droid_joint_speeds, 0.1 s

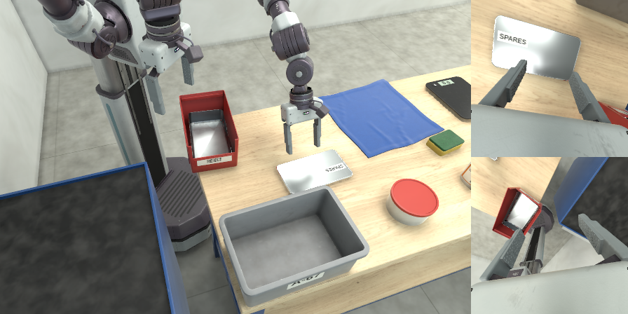R joints -14 146 32 109 -73 52 141, 408 -314 351, 0 0 -100, 0 -100 0, 104. L joints 103 -4 -120 61 -46 16 122, 666 -87 87, 28 -27 -92, -69 -73 1, 80. Torso joints 755. Camera 794 -774 804, -30 59 -75, 89 46 0

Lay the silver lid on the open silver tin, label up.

[0.00, 0.00, 0.00, 0.01, 0.00, 0.00, 0.01, 0.00, -0.32, -0.24, -0.19, -0.92, 0.17, 0.33, -0.31, 0.23, 0.001]
